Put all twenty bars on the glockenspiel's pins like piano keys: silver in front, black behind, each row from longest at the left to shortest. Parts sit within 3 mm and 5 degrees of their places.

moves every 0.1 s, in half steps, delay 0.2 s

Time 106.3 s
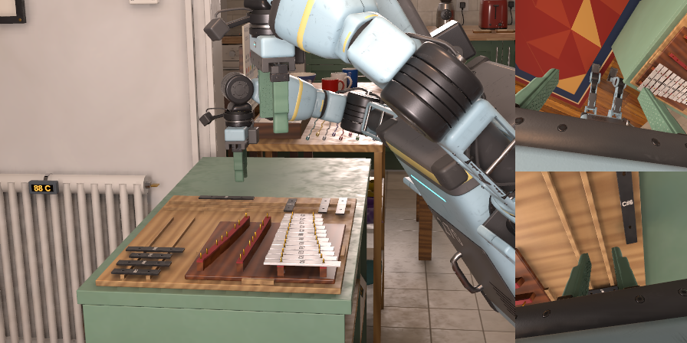C516 R486641743501600499518501598030e562605748 L504572555500600499486501599110e551553507

R476538537
R490524517
R496512503
hold
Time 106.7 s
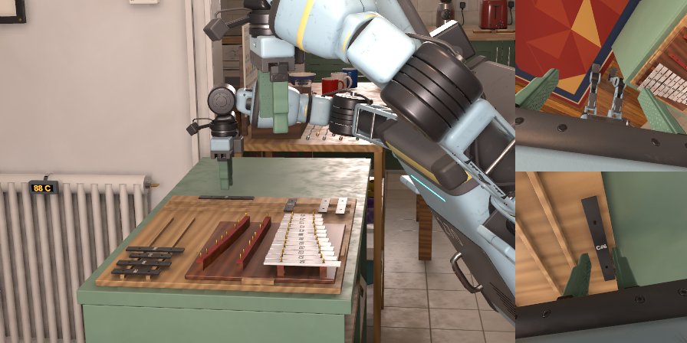C516 R479650756500600499518501598030e554605745 L503572555500600499486501599110e551553507

hold
hold
R500510500
R500522500
R500526500
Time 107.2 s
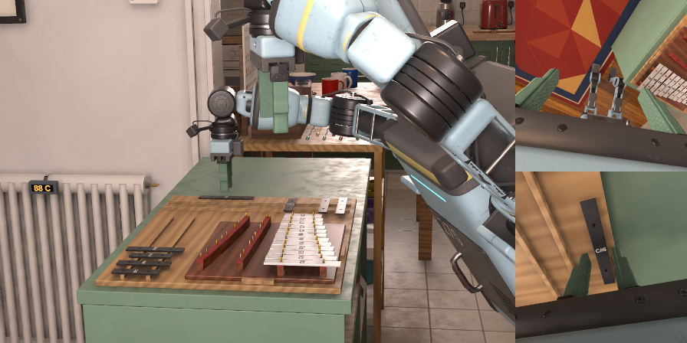C516 R479651756500600500518500598030e554605745 L504572555500600499486501599110e551553507

R500522500
R500514500
hold
hold
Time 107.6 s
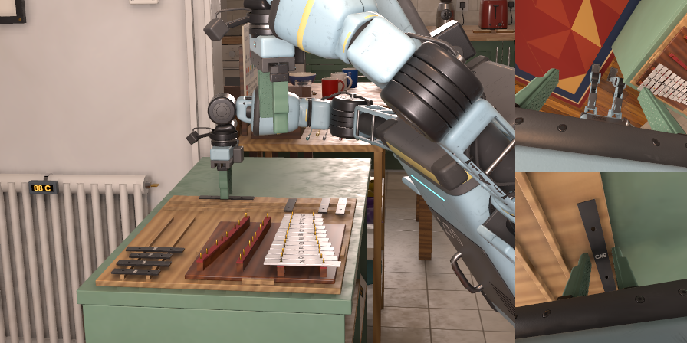C516 R479655756500600500518500598030e555606745 L504572555500600499486501599110e551553507

hold
R500500500500498500470
hold
hold
hold
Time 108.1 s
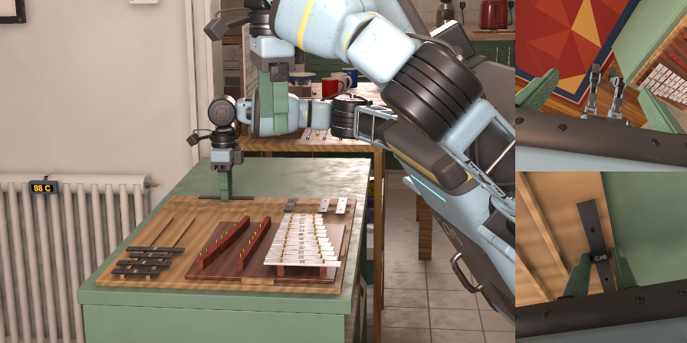C516 R479656756500600500518500598030e555606745 L504572555500600499486501599110e551553507

R500486500
R500464500
R499450493
R499448479
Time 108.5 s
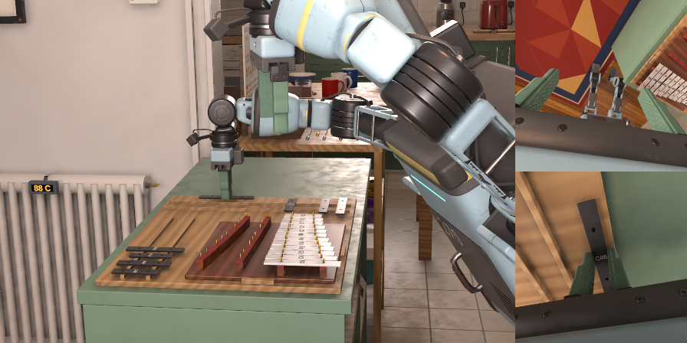C516 R479656756500600500517500598019e555606745 L504572555500600499486501599110e551553507

R499452455
R499460422
R500470398
R500480383
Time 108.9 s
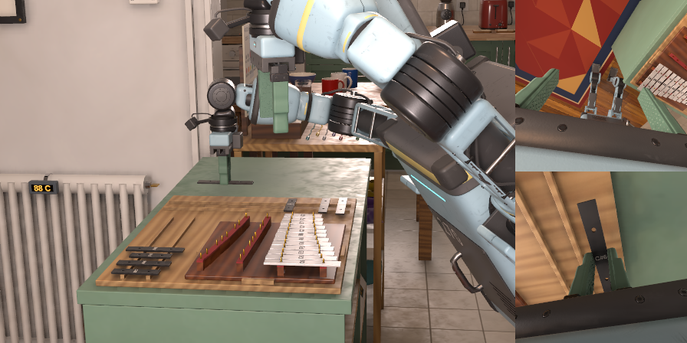C516 R478644751500600500517500598019e554604745 L504572555500600499486501599110e551553507

R501490377e479492492
R500496374e470492488
R499498376e466494484
R501500377
